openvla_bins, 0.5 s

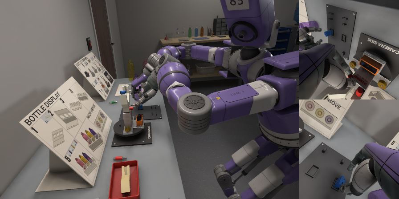R -56 -11 1059, 7 91 41, -100 7 2, 22, tips 15 21 125, 15 72 125, 7 43 74, -10 40 66. L -51 21 832, -72 69 -12, -1 -19 -98, 2, tips 15 -35 125, 16 -59 125, 7 -45 65, -10 -42 58. Base. Camera 1354, -7 -91 -41

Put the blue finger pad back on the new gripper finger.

128 128 128 128 128 128 58 128 128 128 128 128 128 128 128 128 128 128 128 119 129 127 128 128 128 0 128 128 128 128 128 128 128 128 128 128 128 128 128 128 128
